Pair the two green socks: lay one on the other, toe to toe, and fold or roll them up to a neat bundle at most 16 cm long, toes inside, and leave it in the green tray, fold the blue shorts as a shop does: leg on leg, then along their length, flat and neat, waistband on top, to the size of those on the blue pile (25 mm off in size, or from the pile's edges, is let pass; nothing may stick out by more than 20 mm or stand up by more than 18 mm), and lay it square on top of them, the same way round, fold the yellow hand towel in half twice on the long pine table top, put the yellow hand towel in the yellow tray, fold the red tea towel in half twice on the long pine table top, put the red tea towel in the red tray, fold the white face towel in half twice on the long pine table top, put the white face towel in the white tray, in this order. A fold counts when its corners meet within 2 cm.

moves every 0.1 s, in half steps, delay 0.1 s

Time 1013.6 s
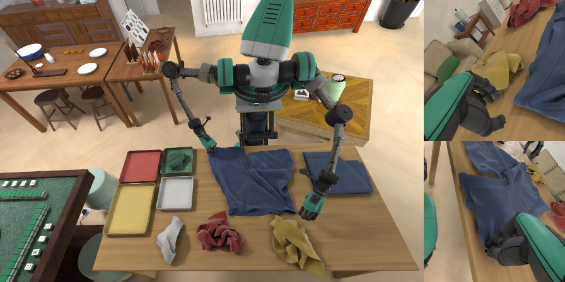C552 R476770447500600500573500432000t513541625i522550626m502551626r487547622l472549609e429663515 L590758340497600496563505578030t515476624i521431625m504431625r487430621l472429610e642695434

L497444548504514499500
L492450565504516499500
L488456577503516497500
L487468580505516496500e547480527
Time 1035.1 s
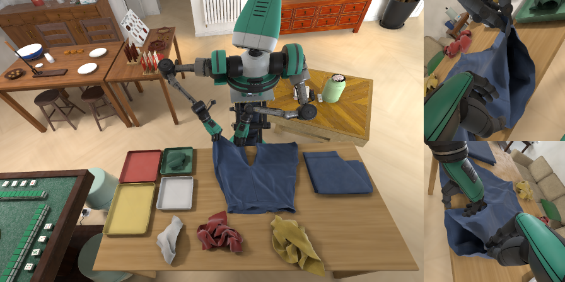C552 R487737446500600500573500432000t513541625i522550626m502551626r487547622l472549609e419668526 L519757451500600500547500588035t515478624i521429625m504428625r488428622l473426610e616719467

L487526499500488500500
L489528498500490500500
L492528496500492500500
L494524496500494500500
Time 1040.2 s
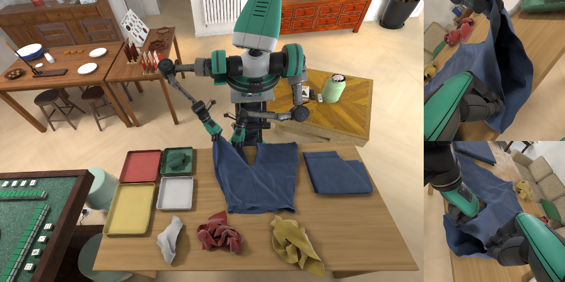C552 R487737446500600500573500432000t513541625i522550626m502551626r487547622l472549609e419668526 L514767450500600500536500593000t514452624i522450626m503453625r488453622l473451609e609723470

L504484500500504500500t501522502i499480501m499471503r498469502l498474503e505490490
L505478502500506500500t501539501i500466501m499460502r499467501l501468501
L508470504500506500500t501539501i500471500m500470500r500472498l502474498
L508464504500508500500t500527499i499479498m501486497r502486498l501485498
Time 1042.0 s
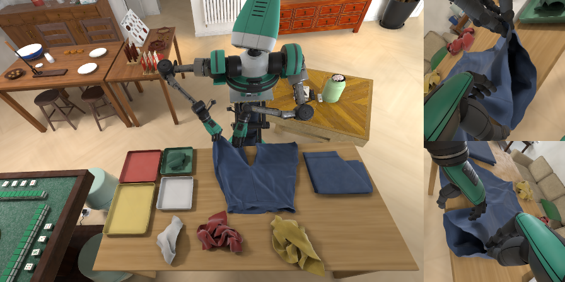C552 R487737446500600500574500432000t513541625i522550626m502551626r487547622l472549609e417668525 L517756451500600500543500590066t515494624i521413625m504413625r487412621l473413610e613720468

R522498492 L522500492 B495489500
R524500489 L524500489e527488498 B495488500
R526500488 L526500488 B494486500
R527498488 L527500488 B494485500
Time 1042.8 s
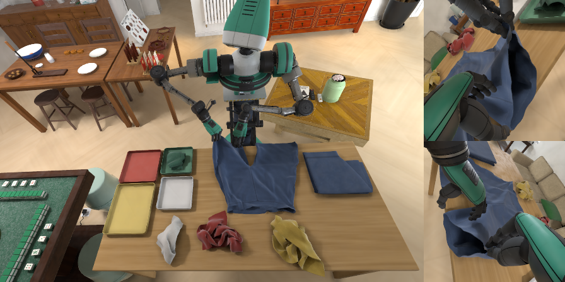C552 R487737446500600500574500432000t513541625i522550626m502551626r487547622l472549609e407672517 L517756451500600500543500590066t515494624i521413625m504413625r487412621l473413610e614716474

R527500488 L527500488 B494486500
R524500491 L524500489 B494487500
R526498490 L526500488 B494487500
R524498491 L524498491 B495488500
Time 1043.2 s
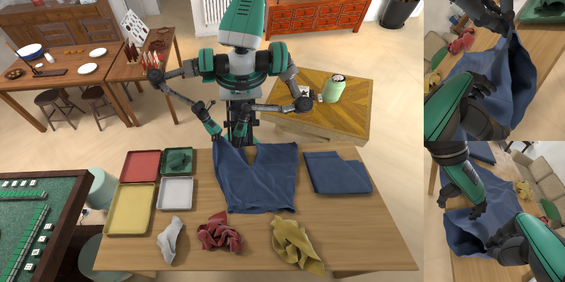C552 R486737446500600500574500432000t513541625i522550626m502551626r487547622l472549609e402674512 L517756451500600500543500590066t515494624i521413625m504413625r487412621l473413610e613715478

R521498492 L521498492 B496490500
R516500492e507498478 L516500492 B496492500
R512500493 L513500495 B497493500
R511498496 L511500496 B498495500
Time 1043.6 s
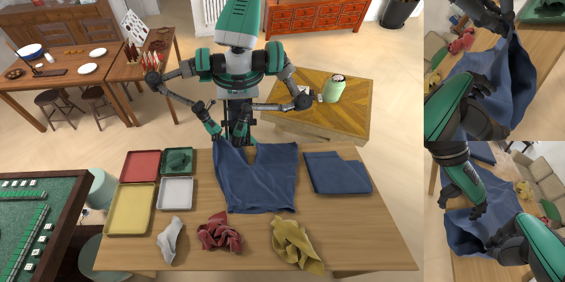C552 R486737446500600500574500432000t513541625i522550626m502551626r487547622l472549609e399675509 L517756451500600500543500590066t515494624i521413625m504413625r487412621l473413610e613713481

L506500498 B499497500
L504500499
hold
hold
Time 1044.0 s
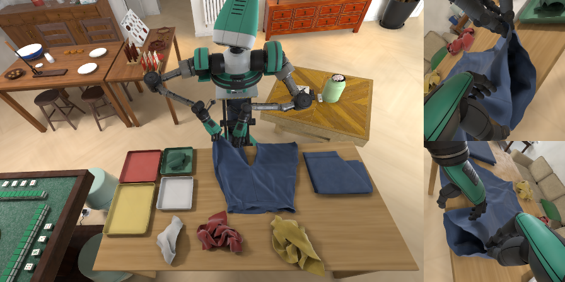C552 R486737446500600500574500432000t513541625i522550626m502551626r487547622l472549609e398675508 L517756451500600500543500590066t515494624i521413625m504413625r487412621l473413610e613713482

hold
hold
L498500501496498501500
L496504501493496503500
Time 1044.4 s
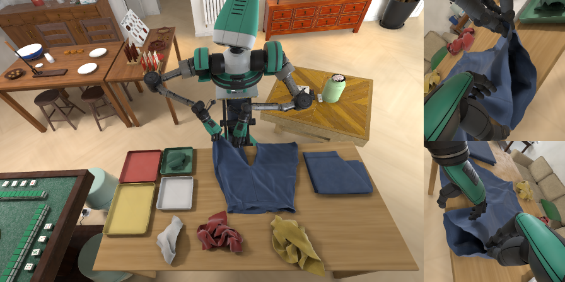C552 R486737446500600500574500432000t513541625i522550626m502551626r487547622l472549609e398675508 L517756451500600500543500590066t515494624i521413625m504413625r487412621l473413610e613713482

L494508502489492504500
L492512501483488506500
L487518500478486508500
L485522501478484508500
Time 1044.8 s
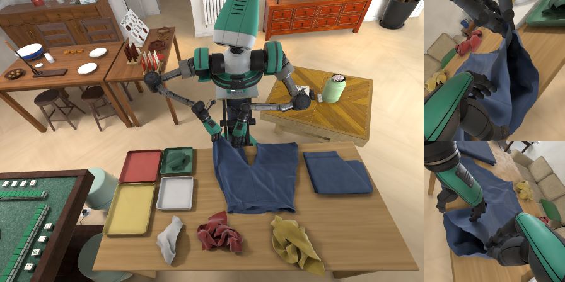C552 R486737446500600500574500432000t513541625i522550626m502551626r487547622l472549609e398675508 L515758451496599490537511592066t515494624i521413625m504413625r487412621l473413610e612715484

L488524502479484508500
L488526502481486505500
L491528499484488504500
L492528495488490502500
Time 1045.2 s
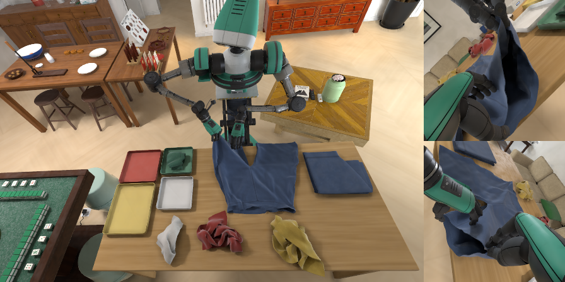C552 R486737446500600500574500432000t513541625i522550626m502551626r487547622l472549609e398675508 L512763451493596474526526593066t515494624i521413625m504413625r487412621l473413610e609721488

L492522490493492503500
L493512486496496501500
L493506481e491496488
L493502477
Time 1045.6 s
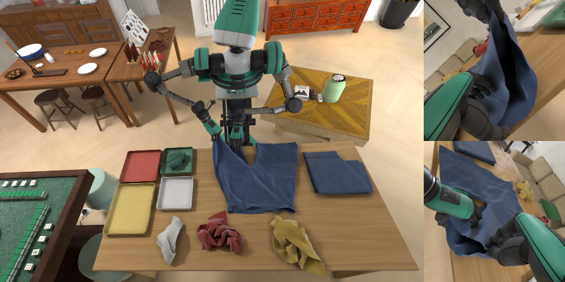C552 R486737446500600500574500432000t513541625i522550626m502551626r487547622l472549609e398675508 L511767448493595470521531593066t515494624i521413625m504413625r487412621l473413610e605724490

L495500476
L497498480
L499500485
L499500492
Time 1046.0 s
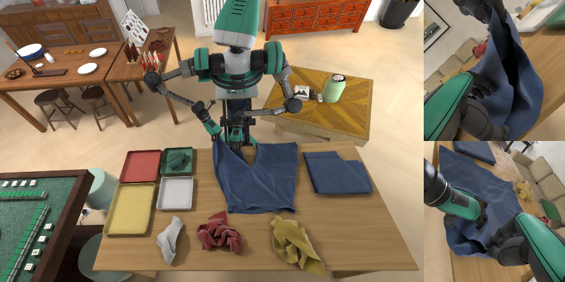C552 R486737446500600500574500432000t513541625i522550626m502551626r487547622l472549609e398675508 L510767443493595470521531593066t515494624i521413625m504413625r487412621l473413610e604723488

hold
L499498498
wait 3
L501500502t500494500i500506500m500505500r500505500l499501499
Ll499501499
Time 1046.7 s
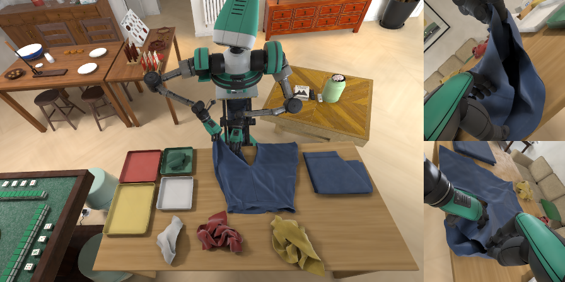C552 R486737446500600500574500432000t513541625i522550626m502551626r487547622l472549609e398675508 L510767442493595470521531593066t515494624i521413625m504413625r487412621l473413610e604723487

L502500506m500505500r500505500l499500499
L503500507t500495500i500505500m500505500r500505500l499498498
L502502510t500496500i500505500m500505500r500505500
L502502512t500496500i500505500m500505500r500505500
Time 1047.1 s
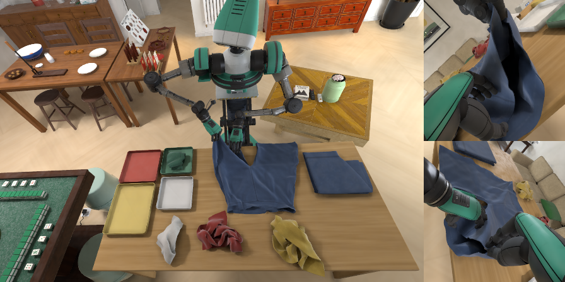C552 R486737446500600500574500432000t513541625i522550626m502551626r487547622l472549609e398675508 L510767443493595470521531593054t515488624i521419625m504418625r487418621l473417611e604723488

L503500514t500496500i500505500m500505500r500505500l500494499
L502500512t500496500i500505500m500505500r500505500
L502502512t500496500i500505500m500505500r500505500l500496500
L502502512t500496500i500505500m500505500r500505500
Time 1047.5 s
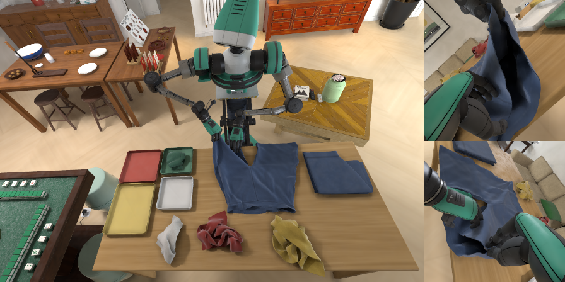C552 R486737446500600500574500432000t513541625i522550626m502551626r487547622l472549609e398675508 L511768446493595470521531593043t515483624i521426625m504425625r487424621l472411609e605724489

L502500510t500496500i500504500m500505500r500505500
L503500507t500496500i500504500m500505500r500505500
L502500506t500496500i500505500m500505500r500505500
L501500504t500496500m500505500r500505500
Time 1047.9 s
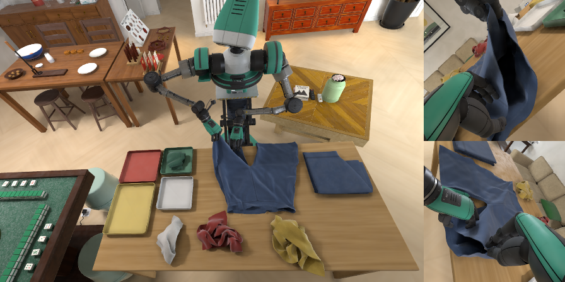C552 R486737446500600500574500432000t513541625i522550626m502551626r487547622l472549609e398675508 L511768448493595470521531593033t515479624i521431625m504431625r487430621l472410609e605724490

Lt500496500i500505500m500505500r500505500
Lt500496500i500505500m500505500r500505500
Lt500496500i500505500m500505500r500505500
Lt500496500i500505500m500505500r500505500
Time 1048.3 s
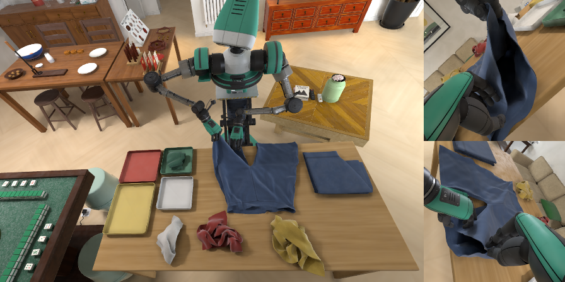C552 R486737446500600500574500432000t513541625i522550626m502551626r487547622l472549609e398675508 L511768448493595470521531593023t515474624i521437625m504437625r487436621l472410609e606724490

L500500500t500496500i500505500m500505500r500505500
Lt500496500i500505500m500505500r500505500
Lt499496500i500505500m500505500r500505500
Lt499496500i500505500m500505500r500505500
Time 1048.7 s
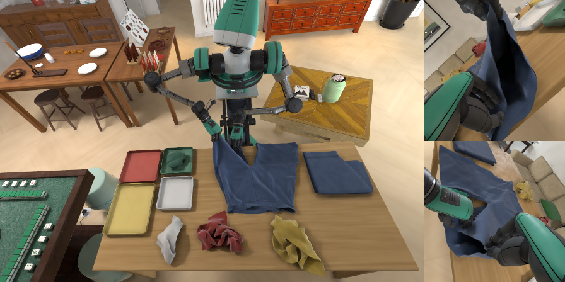C552 R486737446500600500574500432000t513541625i522550626m502551626r487547622l472549609e398675508 L511768448493595470521531593012t516470624i521443626m504443625r487442622l472410609e606724490

Lt500496500i500506500m500506500r500505500
L501498502t500496500i500506500m500506500r500505500
L503496501t500495500i500506499m500506500r500505500
L507492502502502499500t500495500r500505500
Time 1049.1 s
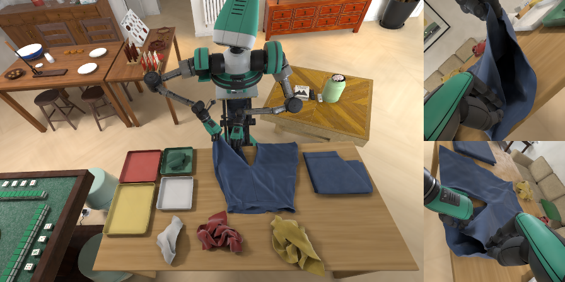C552 R486737446500600500574500432000t513541625i522550626m502551626r487547622l472549609e398675508 L511768448493595470521531593001t515465625i521449626m504450626r487448622l472410609e606724490

L509486501504504499500t500495500
L511484502506506498500t500494499i500502499
L511482502506506498500t500493499e518482491
L510484503504504500500t500493499e516484492
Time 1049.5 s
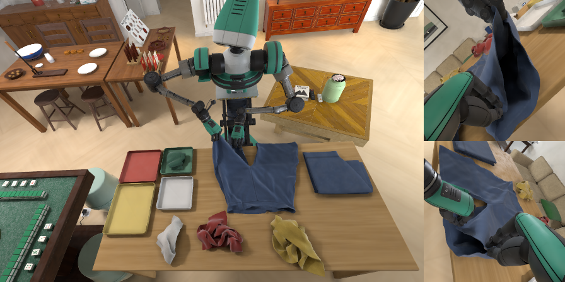C552 R486737446500600500574500432000t513541625i522550626m502551626r487547622l472549609e398675508 L513766449493596472524529593000t515462625i521451625m504453626r487453622l472410609e608723490

L507490502504504500500t500493499
L504494500502502499500t500493499m500501499
Li500501500
Lt501497499m500498499r500496500
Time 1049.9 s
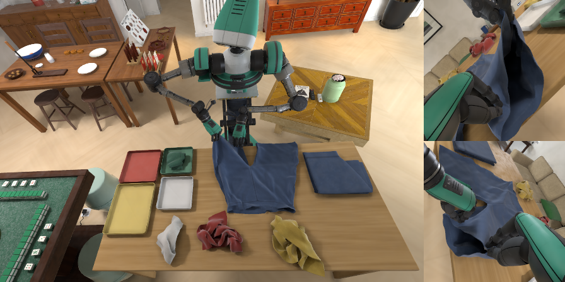C552 R486737446500600500574500432000t513541625i522550626m502551626r487547622l472549609e398675508 L515763449493597475526526593000t515459625i521449625m504452626r487453622l472410609e611720489

Lt500498499i500501500m500498499
hold
Lt501488495i499507497m501502498
Lt502482493i499510496m501504498
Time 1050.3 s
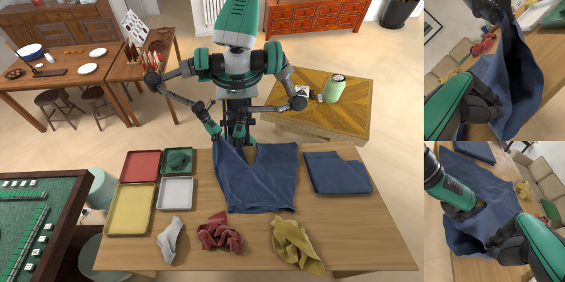C552 R486737446500600500574500432000t513541625i522550626m502551626r487547622l472549609e398675508 L515763449493597475526526593000t515459625i521448626m504450625r487450622l472410609e610720489

Lt503478491i498512495m501505498l501501500
Lt504470485i498517492m500507496
Lt504474487i498516493m500507496
Lt504478490i499515494m500506497l500502500
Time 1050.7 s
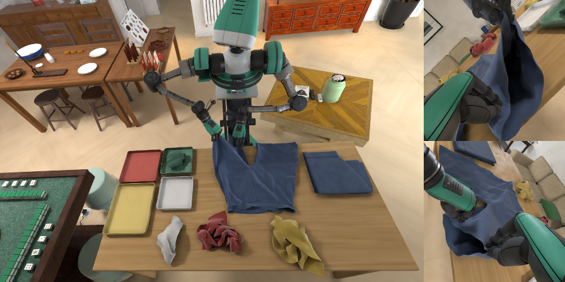C552 R486737446500600500574500432000t513541625i522550626m502551626r487547622l472549609e398675508 L515763449493597475526526593000t514455624i520448626m504450625r487449622l472411609e610720489

Lt504480491i499514494
Lt504481491i498513494m501505497r500499500
R498502501 L503496501502502499500t503492496i500505497m501497499r500493501l500502501
R494504500 L504490500504506499500t502514501i500487501m499482502r500486501l500504500
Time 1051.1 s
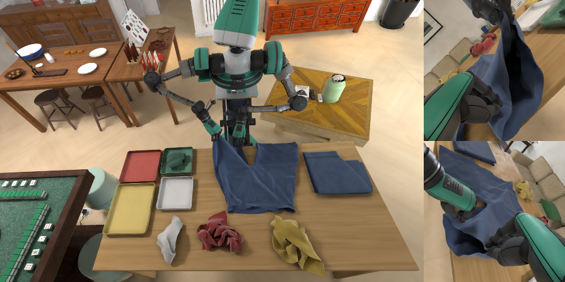C552 R486737446500600500574500432000t513541625i522550626m502551626r487547622l472549609e398675508 L515763449493597475526526593000t514454623i521448626m503450625r487449622l472413609e610720489

R487510500 L506482500506512498500t501528501i501478500m500475501r500475500l500503500
R482516503 L508476499507516497500t501530501m500481500r499478500
R477520502 L514470497509520497500i499484499m501486499r500488499l500503500
R475524501 L516466496511524496500i499492499r500494499l500503500
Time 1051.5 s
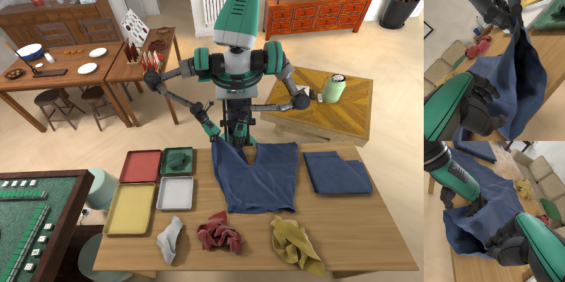C552 R483739446500600500574500432000t513541625i522550626m502551626r487547622l472549609e398675510 L516759449493598480535521591037t515479624i522427626m503427625r487424622l472416609e614717487

R477524502 L519466495511526496500
R477524502 L521470494509526497500
R479522501 L525472493507526495500
R479522501 L528476490507526495500
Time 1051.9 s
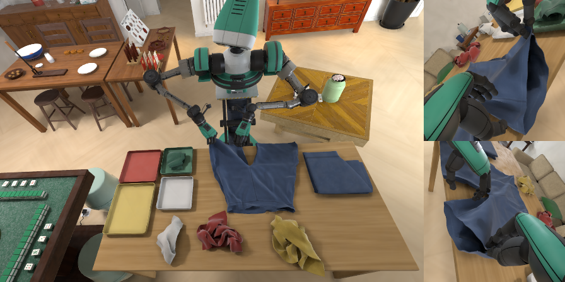C552 R478745446500600500574500432000t513541625i522550626m502551626r487547622l472549609e397675513 L520753448493599488553514584048t515484624i521422625m504422625r487421621l472419609e621709486

R482520503 L531478486505526496500
R482520503 L533478486506526498500
R484520502 L535480485505526496500
R488522502 L534482483505524496500
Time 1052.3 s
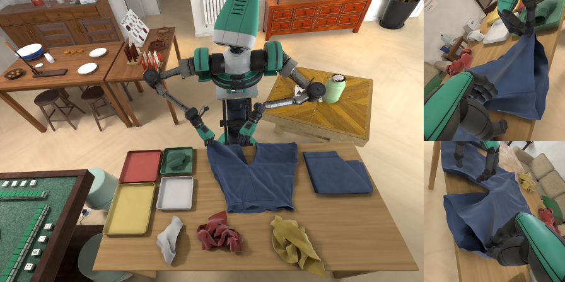C552 R474749447500600500574500432000t513541625i522550626m502551626r487547622l472549609e396676516 L527748446494600493568509573048t515484624i521422625m504422625r487421621l472419609e629699486

R493526503 L530486484505524496500e522458502
R495532504 L527488488505524496500
R498536505 L522490492506522493500
R500538504 L519492493506520493500
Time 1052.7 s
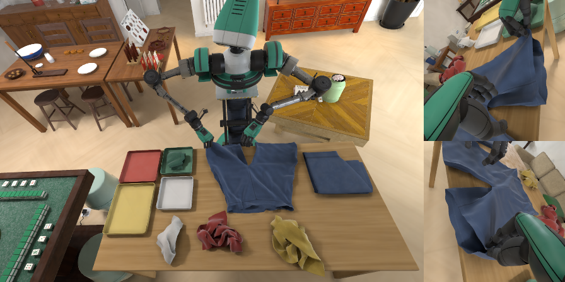C552 R473756447500600500574500432000t513541625i522550626m502551626r487547622l472549609e396677516 L534745443497600497580504559048t515484624i521422625m504422625r487421621l472419609e634691487

R503536503 L511494496502516495500
R511530502 L506498498501512497500
R524524502 L502500499
R535522502 L500500500500504500500
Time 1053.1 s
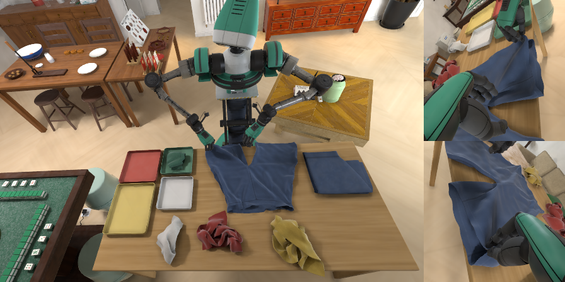C552 R475763448500600500574500432000t513541625i522550626m502551626r487547622l472549609e397679513 L536745442500600500586500550048t515484624i521422625m504422625r487421621l472419609e634688487

R537518501
R537514501 L500500500500502500500
R537510501
R537508501
